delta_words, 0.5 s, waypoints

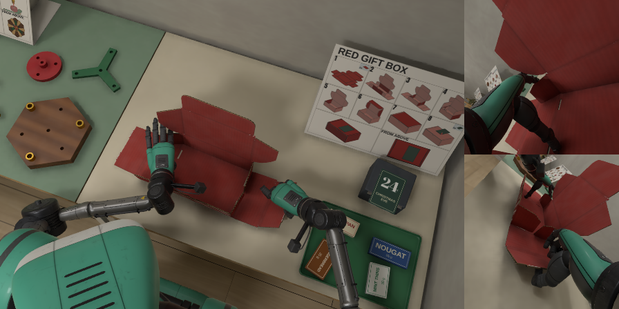R 151 1179 361, -9 98 18, -74 -19 65, 26, tips 16 18 107, 16 75 108, 6 43 74, -10 40 66, -21 39 60. L -155 1187 518, -3 88 47, 8 47 -88, 96, tips 15 31 113, 22 -116 120, 4 -156 99, -17 -145 98, -39 -123 85. Base. Camera 1226, 2 92 40, 100 -2 0

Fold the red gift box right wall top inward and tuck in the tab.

R left 16 up 13 tipnear 2 ccw 3 tipright 2 close 1t500500500m500500500r500500500l501500500 L left 2 down 15 away 3 tipaway 2 tipleft 1t504496503i501503502m500498497r500500500l500500500
